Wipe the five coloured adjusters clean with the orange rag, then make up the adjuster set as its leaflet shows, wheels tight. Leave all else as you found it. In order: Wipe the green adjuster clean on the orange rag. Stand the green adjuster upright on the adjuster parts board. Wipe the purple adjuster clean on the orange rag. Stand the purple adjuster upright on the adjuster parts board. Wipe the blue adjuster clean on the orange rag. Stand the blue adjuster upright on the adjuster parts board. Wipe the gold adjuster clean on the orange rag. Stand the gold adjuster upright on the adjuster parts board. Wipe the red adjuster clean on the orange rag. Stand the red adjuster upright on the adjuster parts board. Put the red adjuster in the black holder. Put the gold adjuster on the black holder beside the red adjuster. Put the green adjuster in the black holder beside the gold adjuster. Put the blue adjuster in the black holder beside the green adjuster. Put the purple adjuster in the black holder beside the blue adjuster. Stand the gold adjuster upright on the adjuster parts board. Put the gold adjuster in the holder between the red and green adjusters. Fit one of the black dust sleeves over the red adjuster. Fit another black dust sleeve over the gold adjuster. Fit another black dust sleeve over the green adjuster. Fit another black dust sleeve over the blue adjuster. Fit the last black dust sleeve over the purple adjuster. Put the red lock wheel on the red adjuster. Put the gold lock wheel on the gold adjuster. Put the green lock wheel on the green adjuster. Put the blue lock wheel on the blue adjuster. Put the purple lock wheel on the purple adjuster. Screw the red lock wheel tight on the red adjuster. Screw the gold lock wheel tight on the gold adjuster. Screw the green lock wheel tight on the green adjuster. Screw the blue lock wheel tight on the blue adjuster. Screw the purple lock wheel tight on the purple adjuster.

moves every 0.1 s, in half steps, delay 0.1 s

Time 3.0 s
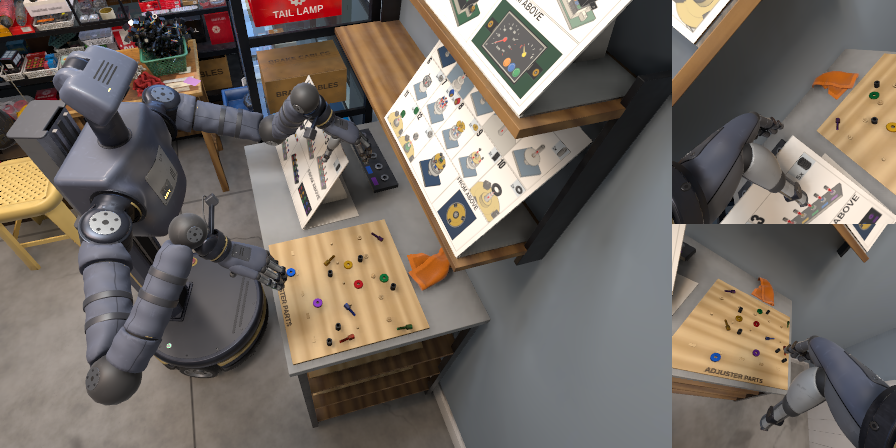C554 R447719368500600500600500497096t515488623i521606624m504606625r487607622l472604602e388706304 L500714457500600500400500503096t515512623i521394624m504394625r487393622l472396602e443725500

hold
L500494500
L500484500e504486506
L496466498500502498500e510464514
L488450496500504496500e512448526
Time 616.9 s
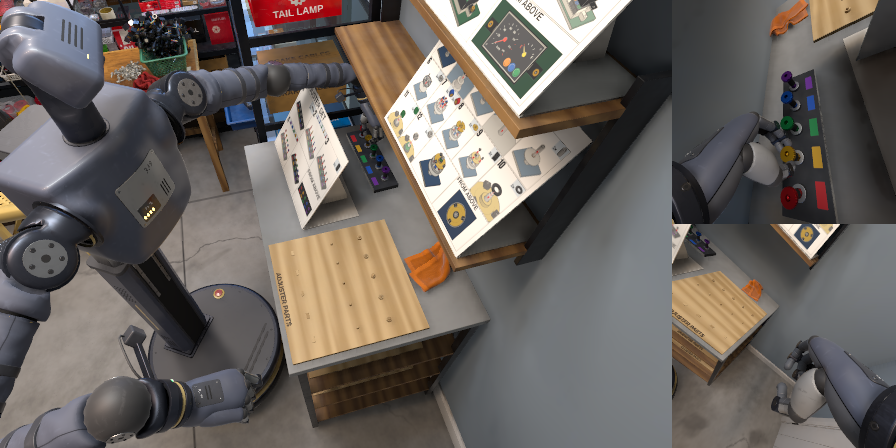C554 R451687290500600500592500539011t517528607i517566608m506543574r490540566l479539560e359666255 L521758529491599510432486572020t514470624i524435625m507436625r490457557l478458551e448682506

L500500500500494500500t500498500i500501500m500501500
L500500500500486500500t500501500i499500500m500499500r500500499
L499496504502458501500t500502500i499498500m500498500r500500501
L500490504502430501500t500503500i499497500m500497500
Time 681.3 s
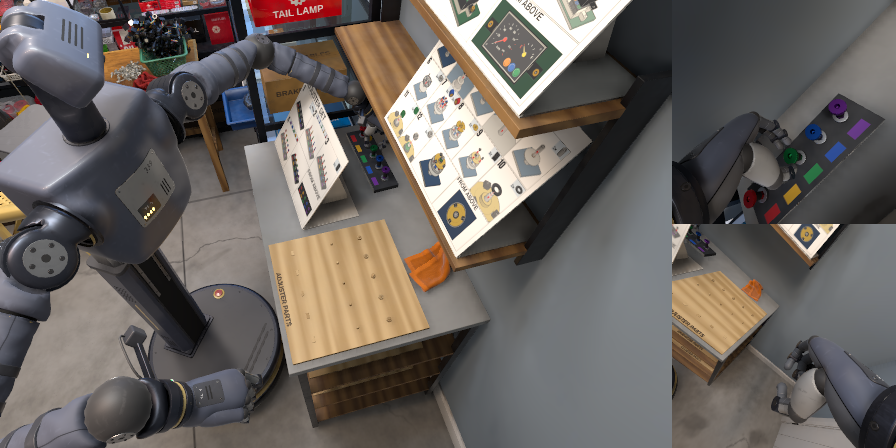C554 R451687290500600500592500538011t517528607i517566608m506543574r490540566l479539560e359665255 L526755516486599497403486480029t515475625i524431626m507431625r491459562l479461558e437668517

L501500503500422500500r500500502
L501500503500410500500
L499502502500394500500r499500502
L497502501500384500500
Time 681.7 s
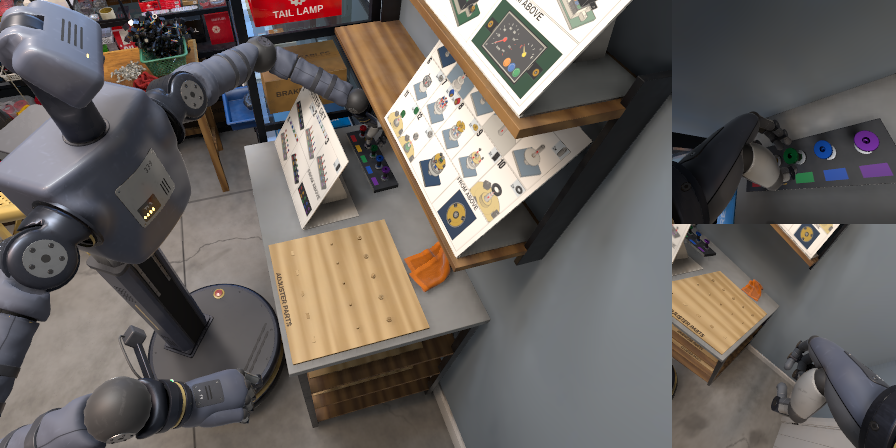C554 R451687290500600500592500538011t517528607i517566608m506543574r490540566l479539560e359665255 L526755516490599489432486428030t515476624i524431626m507431625r491459564l479461560e441673514

L497506501502382501500
L497510501502382501500r500500501
L496514499499382502500
L495512496499416502500
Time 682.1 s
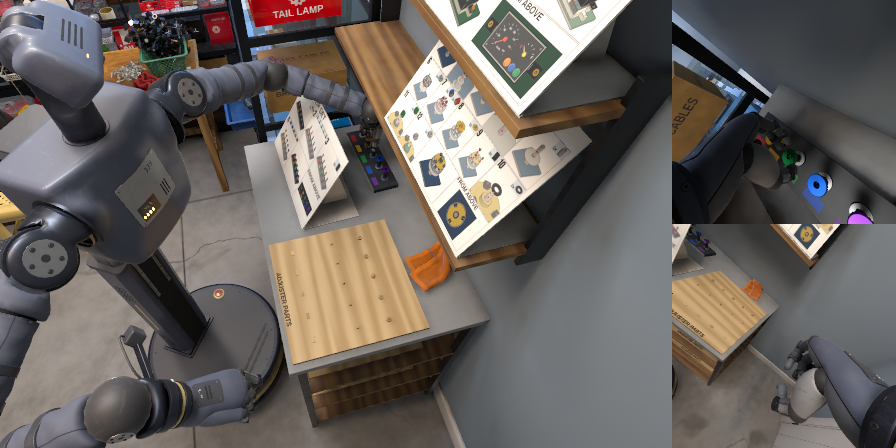C554 R451687290500600500592500538011t517528607i517566608m506543574r490540566l479539560e359665255 L526757517502599486511486402030t515476624i524431626m507431625r490460566l479461560e451684503

L495506496499462502500
hold
hold
L500500500
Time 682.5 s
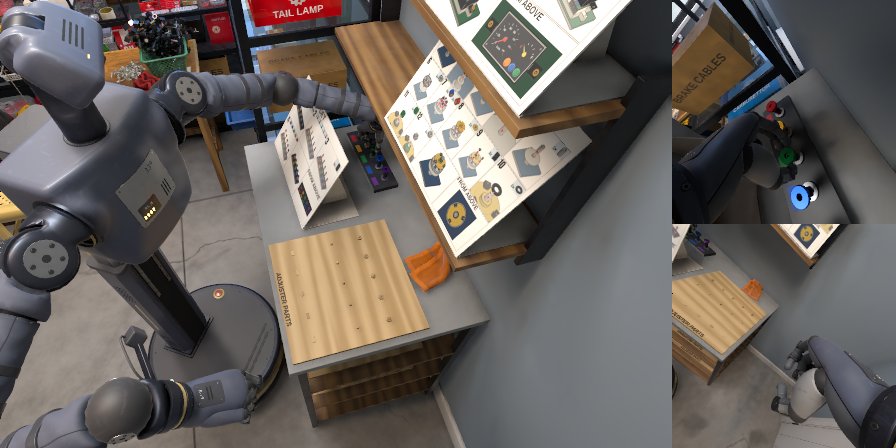C554 R451687290500600500592500538011t517528607i517566608m506543574r490540566l479539560e359665255 L525758517505599487537486408030t515476624i524431626m507431625r490460566l479461560e454686499

hold
hold
hold
hold
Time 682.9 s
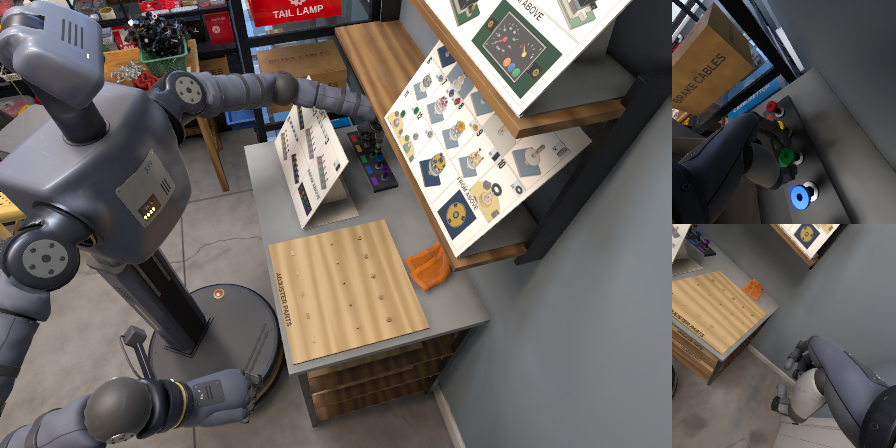C554 R451687290500600501592500538011t517528607i517566608m506543574r490540566l479539560e359665255 L526758517505599487537486408030t515476624i524431626m507431625r490460566l479461560e454686499

L498500499500504500500t500497500i500505499m500503500
L501502498500514500500t500496500i500505499m500504500
L503502499500554500500i500505500m500504500
L502500501500594500500t500501500i500499500m500499500e451466557
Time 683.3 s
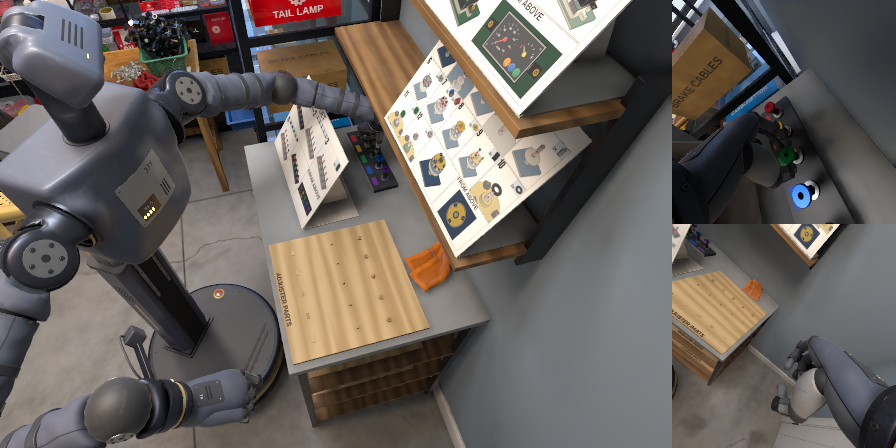C554 R451687290500600501592500538011t517528607i517566608m506543574r490540566l479539560e359665255 L526758516503599486521486403023t515473624i524435625m506434625r490460566l479461560e451685502

L500498500500614500500t501489497i499504499m500504498r500500498l500500499
L501500498500616500500t502477493i499510497m499510496r500500497l500500497
L503500497498618499500t503471489i498514495m499514494l501500497
L503500497498616499500t502474491m499514495r500500497
